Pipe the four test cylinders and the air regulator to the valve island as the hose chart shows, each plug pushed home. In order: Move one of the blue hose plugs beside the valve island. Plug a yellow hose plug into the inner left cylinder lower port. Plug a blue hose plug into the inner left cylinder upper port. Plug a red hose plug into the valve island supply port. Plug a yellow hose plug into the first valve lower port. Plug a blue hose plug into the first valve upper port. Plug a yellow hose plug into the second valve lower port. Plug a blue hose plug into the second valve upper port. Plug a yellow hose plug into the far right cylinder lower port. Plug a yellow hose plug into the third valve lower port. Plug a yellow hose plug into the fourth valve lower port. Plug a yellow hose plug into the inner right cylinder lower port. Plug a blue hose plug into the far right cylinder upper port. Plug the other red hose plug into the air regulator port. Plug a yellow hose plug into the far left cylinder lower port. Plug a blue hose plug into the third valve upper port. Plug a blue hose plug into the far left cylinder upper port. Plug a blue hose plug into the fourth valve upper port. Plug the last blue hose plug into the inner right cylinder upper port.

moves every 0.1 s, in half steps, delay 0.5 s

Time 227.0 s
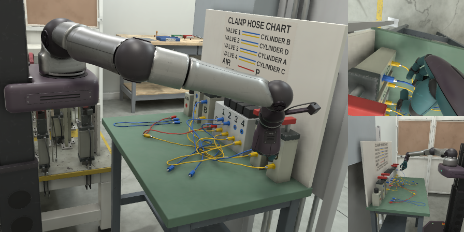C519 R574595483510541591506591458012t517528606i517566608m507544573r490541562l479539558e477531438

R430498638473492486500
R432498639473492486500
R432496639473492484500
R432496639475492485500
R432496639476492483500
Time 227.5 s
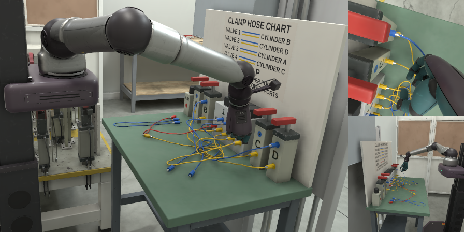C519 R559595508509556583515581444012t517528607i517566608m507544574r490541565l479539559e475515438

R432496639476492483500
R433498637476492483500e543466643
R433498637476492483500e539480644
R433498637476492481500e534494653
R433498637474492480500e526500659
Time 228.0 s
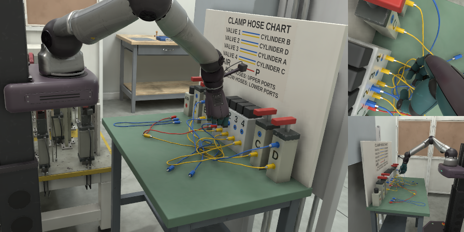C519 R546595536511569571526567431012t517528607i517566608m507544574r490540566l479539559e485497457

R434496639476492481500e517508663
R434496639477492479500e508514666
R432498639477492479500e498522665
R433498637477492479500
R433498637479492480500
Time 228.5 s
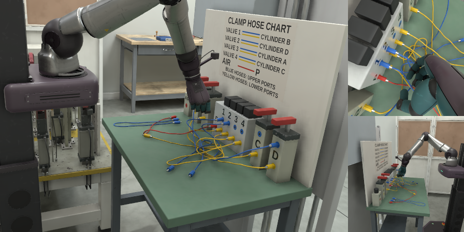C519 R532596566516580558539549422012t517528607i517566608m507544574r490540566l479539559e495490492

R433502637479490480500
R434512633479490478500
R439538622479492478500
R446568603481492478500
R461598572483494479500
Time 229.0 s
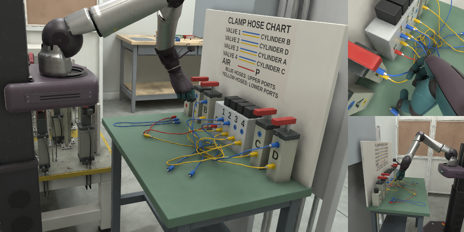C519 R521596591524585546548531418012t517528607i517566608m507544574r490540566l479539559e495492519

R476616543486494482500
R489612518491496487500
R496598505496496493500
R499570498
R499544498
